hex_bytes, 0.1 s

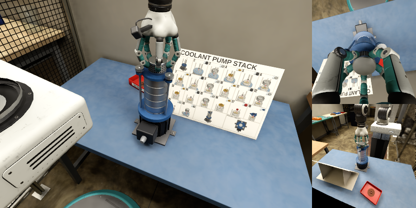R 14 260 475, 0 100 0, -4 0 100, 52, tips 0 -32 146, 31 -10 145, 21 28 146, -21 28 146, -32 -9 146. Base. Camera 584, 2 68 73, 100 -3 0

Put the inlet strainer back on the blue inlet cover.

800800815800800800C338007558848D97BF8C188F8C88CB7718CA8CD71A7C98D0800800800
